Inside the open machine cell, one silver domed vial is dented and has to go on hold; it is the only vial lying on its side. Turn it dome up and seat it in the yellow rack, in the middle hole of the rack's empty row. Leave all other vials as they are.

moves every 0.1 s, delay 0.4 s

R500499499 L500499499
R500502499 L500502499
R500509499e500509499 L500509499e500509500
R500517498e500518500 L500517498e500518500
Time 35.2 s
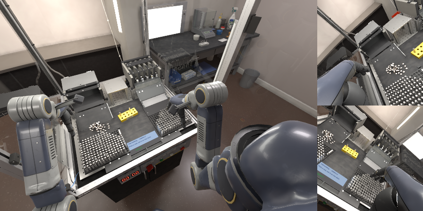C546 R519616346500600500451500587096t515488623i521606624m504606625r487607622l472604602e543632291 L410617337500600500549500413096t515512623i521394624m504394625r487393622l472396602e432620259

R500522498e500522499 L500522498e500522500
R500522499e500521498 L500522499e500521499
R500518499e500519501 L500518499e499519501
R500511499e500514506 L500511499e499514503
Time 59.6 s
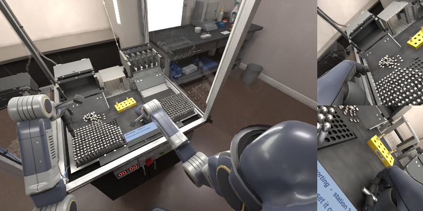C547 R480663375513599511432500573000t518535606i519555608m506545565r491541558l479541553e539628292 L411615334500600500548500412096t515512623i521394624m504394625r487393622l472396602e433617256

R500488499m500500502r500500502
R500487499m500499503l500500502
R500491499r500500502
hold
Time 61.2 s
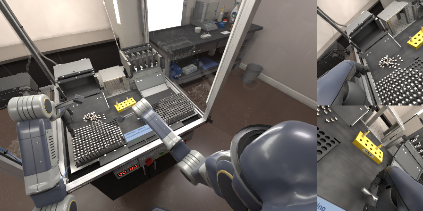C547 R478658374516599507461500592000t517535606i519555608m507543567r490541560l478541555e535627293 L411615334500600500548500412096t515512623i521394624m504394625r487393622l472396602e433617256

R497501497501517499500
R497501497500517499500
R497501498500517500500
R498501499500517500500
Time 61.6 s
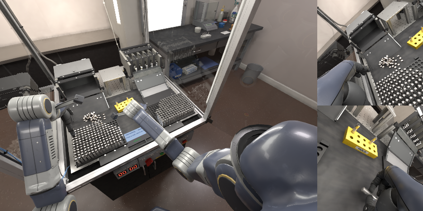C547 R476658373517599502486500599000t517535606i519555608m507543567r490541560l478541555e530625295 L411615334500600500548500412096t515512623i521394624m504394625r487393622l472396602e433617256

R498502498500517500500
R498502498500517500500
R499502498500517500500
R499502499500518500500
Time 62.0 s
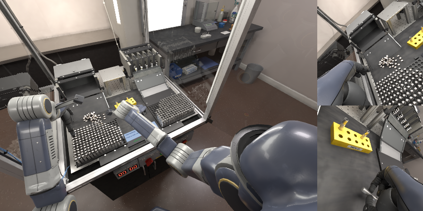C547 R475659372517598498513500599000t517535606i519555608m507543567r490541560l478541555e524623298 L411615334500600500548500412096t515512623i521394624m504394625r487393622l472396602e433617256

R499502499500518500500
R500502499500517500500
R500502499500516500500
R500501499500513500500
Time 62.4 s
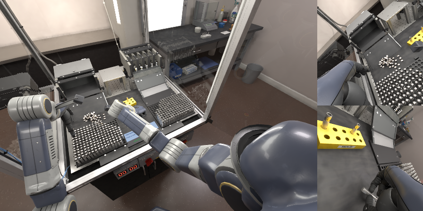C547 R474661372516598494539500592000t517535606i519555608m507543567r490541560l478541555e518619300 L411615334500600500548500412096t515512623i521394624m504394625r487393622l472396602e433617256

R500501499500509500500
R501502499500505500500
R501502499
R501502499
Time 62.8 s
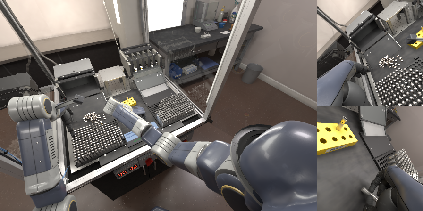C547 R473662372514598490561499579000t517535606i519555608m507543567r490541560l478541555e511613304 L411615334500600500548500412096t515512623i521394624m504394625r487393622l472396602e433617256

hold
R501501499
hold
hold
